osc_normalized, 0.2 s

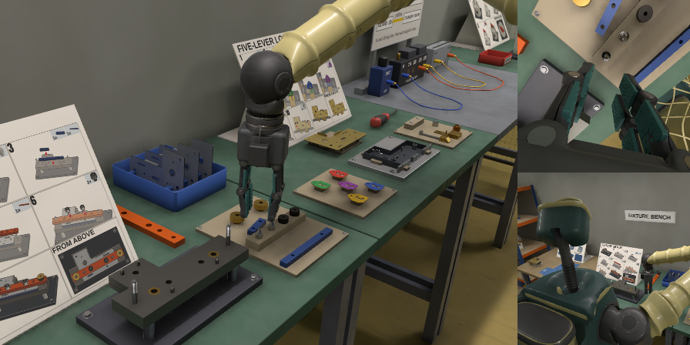R 658 -63 108, -1 0 -100, -93 -37 1, 36. Camera 186 718 594, 47 -77 -42, -84 -54 5

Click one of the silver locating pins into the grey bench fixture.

[0.049, -0.087, -0.136, -0.002, -0.012, -0.100, 0.36]
